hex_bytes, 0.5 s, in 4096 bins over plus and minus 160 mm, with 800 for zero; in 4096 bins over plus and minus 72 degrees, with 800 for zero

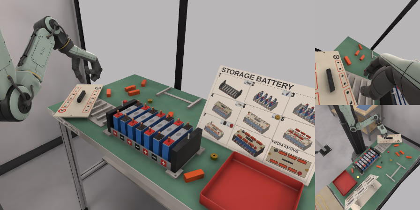R -312 380 905, 0 100 1, 81 0 58, 32, tips 19 30 149, 30 81 150, 8 82 150, -14 49 79. Base. Camera 1414, 1 49 87, 100 -2 0

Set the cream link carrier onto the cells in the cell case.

7FF805800800800800B858008008008008008008008008008008008006507DA924
